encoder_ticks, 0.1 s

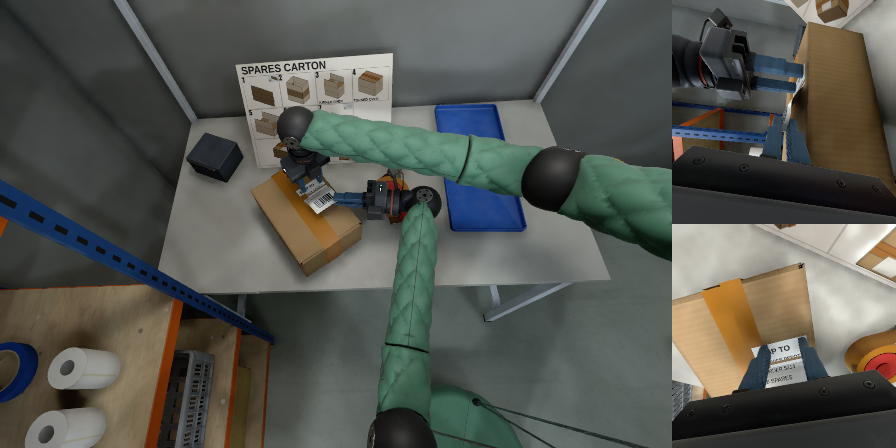R joints 50 12 -58 69 46 -92 -139, 882 -1 117, 0 0 -100, 5 -100 0, 40. L joints 21 -7 -44 71 103 94 -4, 792 -34 129, 63 77 -6, -10 0 -100, 8. Torso joints 915. Base. Camera 414 157 845, 40 -19 -90, -52 -85 -6
2619,2187,1389,2828,2568,999,466,40,2286,1964,1551,2854,3215,3120,1997,8,915,0,0,2048

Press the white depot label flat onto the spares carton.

2616,2187,1389,2826,2567,1005,465,40,2287,1964,1543,2856,3218,3128,1996,9,915,0,0,2048
